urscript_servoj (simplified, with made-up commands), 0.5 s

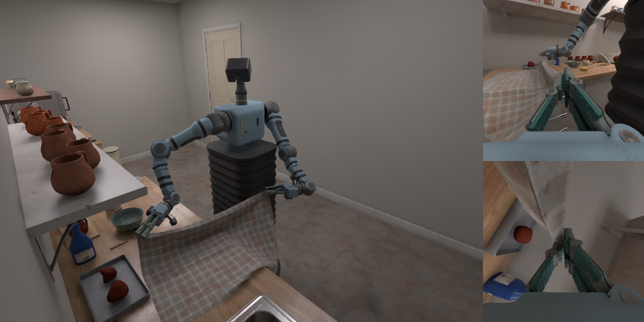R joints -53 69 86 134 64 32, 223 -724 1045, 53 -85 -9, 43 18 88, 2. L joints 37 -13 23 78 -104 62, 325 -111 1025, -43 -89 11, -90 44 -1, 2. Torso joints 481. Camera 1102 -954 1678, -70 60 -39, 67 74 -4
right: servoj([-0.9245, 1.2027, 1.4944, 2.3379, 1.1217, 0.5640])
right: rq_move(251)
left: servoj([0.6500, -0.2237, 0.4005, 1.3603, -1.8138, 1.0763])
left: rq_move(251)
set_torso([0.481])

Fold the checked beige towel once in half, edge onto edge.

right: servoj([-0.9542, 1.0593, 1.4489, 2.2353, 1.0352, 0.8324])
right: rq_move(255)
left: servoj([0.5263, -0.2007, 0.3789, 1.2874, -1.8008, 0.9260])
left: rq_move(255)
